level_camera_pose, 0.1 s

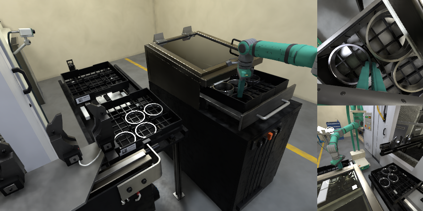R 418 574 959, 0 100 1, 20 -1 98, 7. Camera 1429, -5 54 84, 100 9 0
R605644490500600501520499598007

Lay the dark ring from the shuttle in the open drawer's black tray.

R605644490499600500520500598000
